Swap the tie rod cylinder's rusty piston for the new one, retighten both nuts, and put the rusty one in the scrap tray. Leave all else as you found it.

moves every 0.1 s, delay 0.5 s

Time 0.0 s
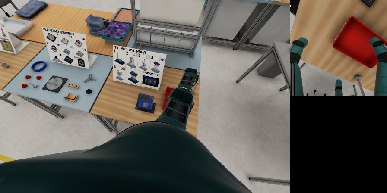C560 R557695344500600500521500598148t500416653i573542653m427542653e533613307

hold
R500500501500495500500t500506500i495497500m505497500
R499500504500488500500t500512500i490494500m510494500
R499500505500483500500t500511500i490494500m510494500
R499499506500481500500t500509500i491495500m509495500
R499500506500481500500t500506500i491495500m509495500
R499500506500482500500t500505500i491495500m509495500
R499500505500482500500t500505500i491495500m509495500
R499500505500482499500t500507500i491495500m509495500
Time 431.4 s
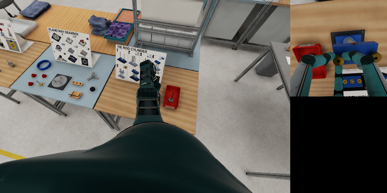C560 R511693361500600499435501576020t500482651i515509651m483510652e500617312

Rt500494500i505503500m495503500
Rt500492500i508505500m493504500
R500500500m495503500
Rt500496501
R500500500500499500500
R500498500500492500500i500500501
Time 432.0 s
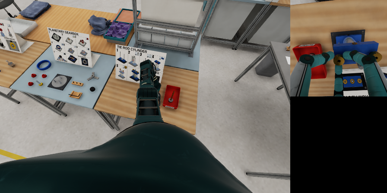C560 R511693361500600499435501576026t500479652i518510652m481511652e500617312

R499497500500484500500
R499498500500472500500
R500499500501463500500
R500500499501459500500
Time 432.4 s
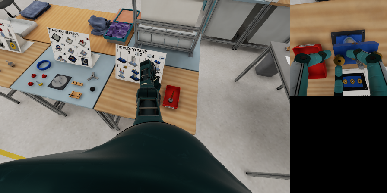C560 R511693361500600499435500576041t500471652i525515652m475514652e500617312

R500500499500458500500
R500500499500458500500
R500501500500459500500
R501502500500468499500
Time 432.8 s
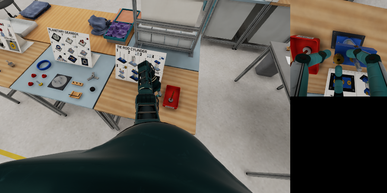C560 R511692361500600500411500545041t500471653i525515653m475514652e498625304

R501503500501478499500
R500502500501489500500
hold
R500501500500500500500
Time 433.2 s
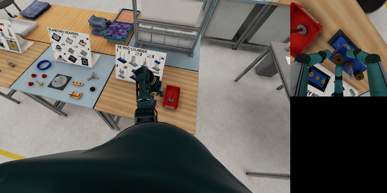C560 R511692361500600500400500491041t500471653i525515653m475514652e498632295

hold
Rt500503500i497498500m502499501
Rt500509500i492495500m506496501
Rt500512500i489494500m510494500
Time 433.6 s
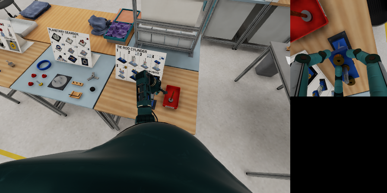C560 R511693361500600500407500464041t500471653i525515653m475514652e498637289

Rt500503499i496498499m504498499
Rt500509496i488493494m512493494
Rt500504499i495497498m505497498
Rt500511496i486492494m513492494
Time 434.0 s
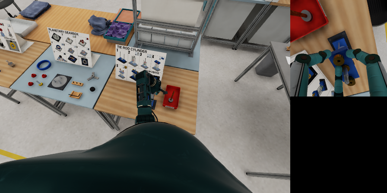C560 R511693361500600500407501464039t500473653i524514653m476514653e498637289

Rt500517493i479488488m521488489
R500499500500503500500t500519490i475486484m524486485
R500500500500522501500
R499500500500543501500
R499500500500553500500
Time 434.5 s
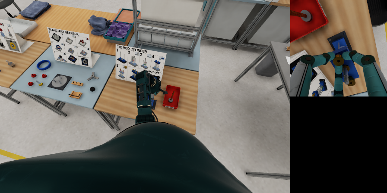C560 R511693361500600500407501464022t500482652i516509652m483510652e498637289

R500500500499555500500
R500500500499555500500
R500500500499551500500
R501499500499532500500
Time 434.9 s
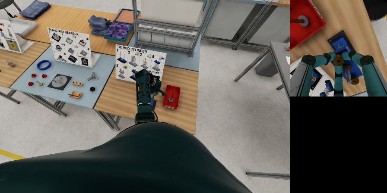C560 R511693361499600500400499496019t500483652i515509652m484509652e497633295

hold
hold
hold
Rt500509496i487493494m513493494
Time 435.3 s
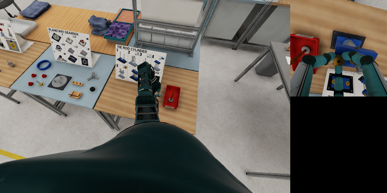C560 R511693361500600500422500562019t500483652i515509652m484509652e499623306

Rt500499500i499500500m501500500
Ri501500500m499500500
Rt500499500i501501500m499501500
Rt500498499i501501499m499501499
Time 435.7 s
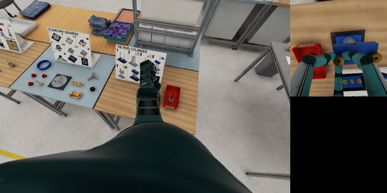C560 R511693361500600499435500576019t500483652i515509652m484509652e500617312

Ri501501499m498501499
Rt500491500i508504499m493504500
Ri509505500
Rt500493501i507504500
Ri503501500
R499499500500496500500
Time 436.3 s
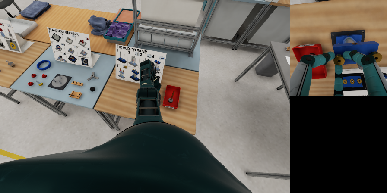C560 R511693361500600500435500576025t500480652i518511653m481511652e500617312

R499497500500489500500
R500497500500478500500
R500499500501467500500
R500500499501460500500
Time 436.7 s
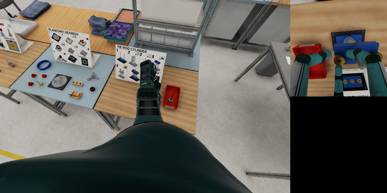C560 R511693361500600499435500576042t500472652i526515652m475514652e500617312

R500500499500458500500
R500500499500458500500
R500500500500458500500
R500501500500463499500
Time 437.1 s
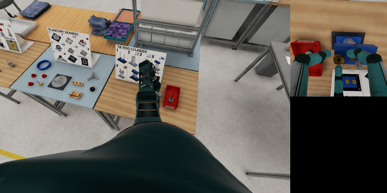C560 R511692361500600500422500563042t500471652i526515652m475515652e499621308

R500503499501473499500
R500503499501484500500
R500502500500493500500
hold
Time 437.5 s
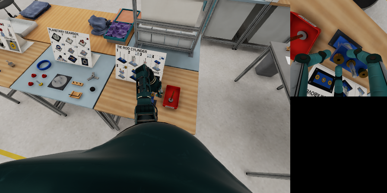C560 R511692361499600500400499507042t500471652i526515652m475515652e498631297

R500500500
hold
Rt500505500i496498500m505497500
Rt500511500i491495500m510494500
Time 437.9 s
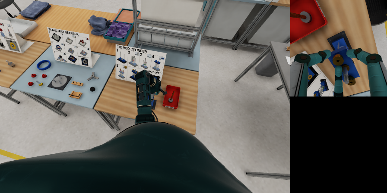C560 R511693361500600500407500464042t500471652i526515652m475515652e498637289

Rt500512500i490494500m510494500
Rt500505500i491495500m505497500
Rt500499500i496498500m500500499
Rt500502499i499500499m503498498
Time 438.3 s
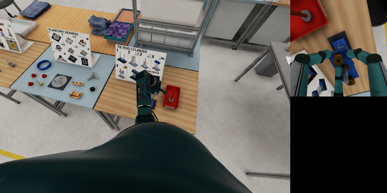C560 R511693361500600500407500464042t500471652i526515652m475515652e498637289

Rt500510496i491495495m512493494
Rt500516493i484491491m519489490
R500500500500512500500t500515493i484491491m519489490
R500500500500534501500
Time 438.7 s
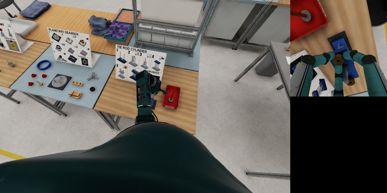C560 R511693361500600500407500464024t500480653i517510653m482511653e498637289

R500500500500549500500
R500500500500554500500t500515493i484491491m519488490
R500500500500555500500t500516492i482489489m521487488
R500500500499555500500t500518491i479488487m523486486
R501500500499543500500t500519490i478488486m524485485
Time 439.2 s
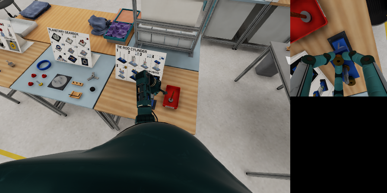C560 R511693361500600500403500477020t500482652i515509651m483510652e498634293

R501500500499521500500
hold
hold
hold
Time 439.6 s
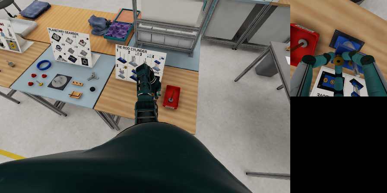C560 R511693361500600501416500554020t500483652i515509651m483510652e499621308

Rt500510496i488493494m513492494
Rt500499500i499500500m501500500
Ri501500500m499500500
Rt500499500i501501500m499501500
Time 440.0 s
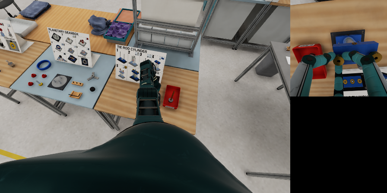C560 R511693361500600499435501576020t500483652i515509651m484509652e500616312

Rt500498499i501501499m499501499
Rt500497499i502501499m498501499
Rt500491500i508504500m493504499
Ri509505501m493504500
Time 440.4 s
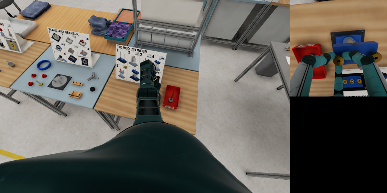C560 R511693361500600499435500576022t500481652i517510652m483510653e500616312

Rt500494501i506503501
Rm498501501
R500499500501496500500t500499500
R500497500500488500500t500499500
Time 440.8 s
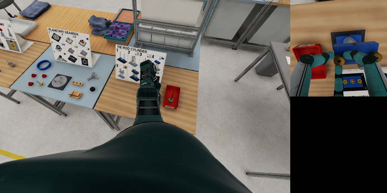C560 R511693361500600499435500576030t500477652i520511651m480512652e500617312

R500497499500478500500
R500498500500467500500
R500500499500460500500
R499500500500458500500
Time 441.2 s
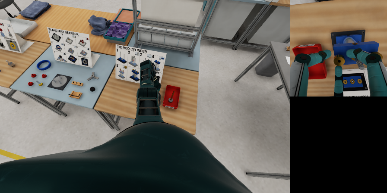C560 R511693361500600500434500575042t500472652i526515652m474515652e500617312

R500500499500458500500
R500500500501458500500
R500501500501463499500
R500503499500473499500
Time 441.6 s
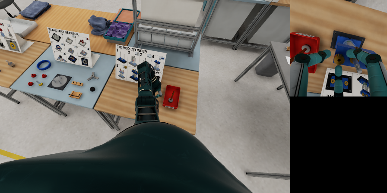C560 R511692361500600500407500538042t500471652i526515652m475515653e498626303

R500503499500484500500
R500502500500493500500
hold
hold
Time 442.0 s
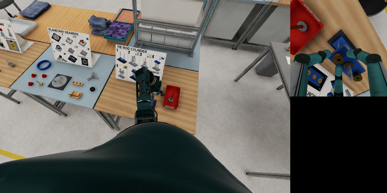C560 R511692361500600500402500478042t500471652i526515652m475515653e498635292

hold
Rt500505500i495497500m505497500
Rt500511500i491495500m510494500
Rt500512500i490494500m511494500
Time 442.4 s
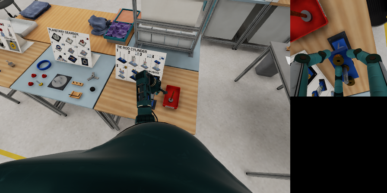C560 R511693361501600500407500464042t500471652i526515652m475515653e498637289

Rt500502499i497498499m504498498
Rt500507497i490494495m511494494
Rt500514493i483490490m519489488
Rt500518491i478487486m524486485
Rt500511495i486492493m517490491
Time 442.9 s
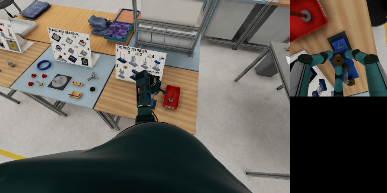C560 R511693361501600500407500464026t500480653i519511653m482511653e498637289

R501499500500512501500m516491491
R500500500500534501500i487493493
R500500500500550500500
R500500500500554499500t500512494i486492492m517490490
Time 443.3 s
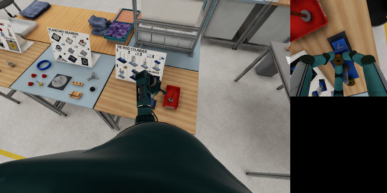C560 R511693361501600500407500464020t500482651i515509651m484510652e498637289

R500500500500554500500t500514493i483491490m520489488
R501500500500555500500t500515492i481489488m522487487
R501499500499543500500t500516492i480489488m523487486
R501499500499521500500
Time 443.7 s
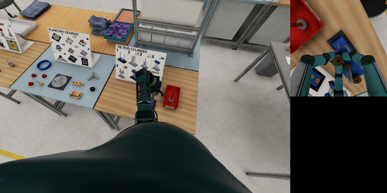C560 R511693361499600500400499507020t500481651i515509651m483510652e497631297

hold
R501499499
hold
hold
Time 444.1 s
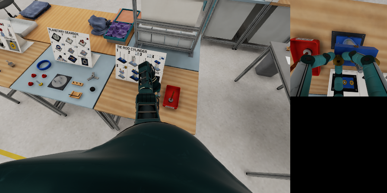C560 R511693361500600500431500573020t500482651i515509651m484509652e500618310

Rt500508497i489494495m512493494
Rt500499500i499500500m501500500
Ri501500500m499500500
Rt500498500i501501500m499501500
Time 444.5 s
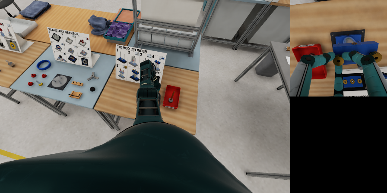C560 R511693361500600500435500576020t500482651i515509651m484509652e500617311

Ri501501499m499501499
Rt500497500i502501499m499501499
Rt500493500i507504500m494504499
Rt500493501i508504501m493504500
Rt500494501m495503501
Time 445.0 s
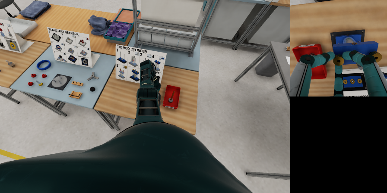C560 R511693361500600499435500576024t500480651i517510652m481511652e500617312

Ri503502501
R500499501500496500500
R500497501500488500500t500499500
R500497500500478500500
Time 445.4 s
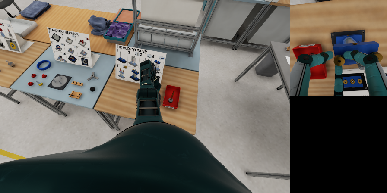C560 R511693361500600500435500576036t500474652i522513651m477513652e500617311

R500499499500467500500
R500500499500460500500
R499500499501458500500
R500500499501458500500
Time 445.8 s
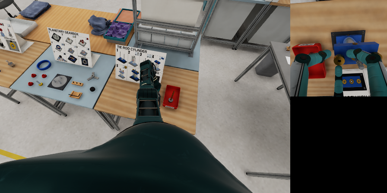C560 R511693361500600500431500573042t500471652i525515652m474515653e500617311

R500500499500458500500
R500501500500463499500
R500503500500473499500
R500503500500484500500
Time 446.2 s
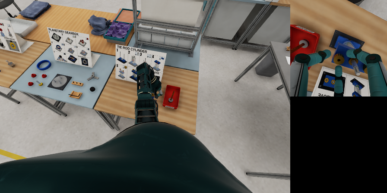C560 R511692361499600500403500523042t500471652i525515652m475515653e498629300

R500502500501493500500
hold
R500500500500500500500
R500500500
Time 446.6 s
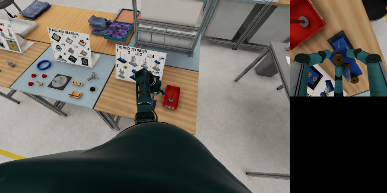C560 R511692361500600500405500470042t500471652i525515652m475515653e498636290

hold
Rt500505500i495497500m505497500
Rt500511500i491495500m510494500
Rt500512500i490494500m511494500
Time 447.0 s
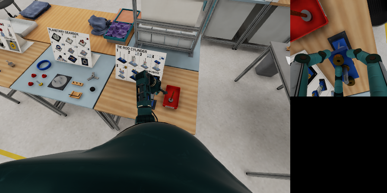C560 R511693361500600500407501464042t500471652i525515652m475515653e498637289

Rt500502500i496498499m504498499
Rt500508497i489494495m511494495
Rt500514492i482490489m519489488
Rt500513494i484491491m518490490
Rm516491491
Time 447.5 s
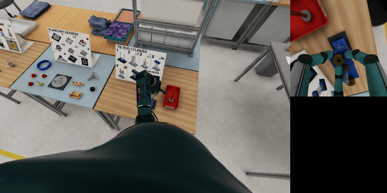C560 R511693361500600500407500464029t500478652i520512653m480511653e498637289

R500499499500512500500
R500499499500534501500
R500500500500549501500i486492492
R500500500500554500500t500512494i485491491m517490490
R500500500499555500500t500514493i482490490m519489488
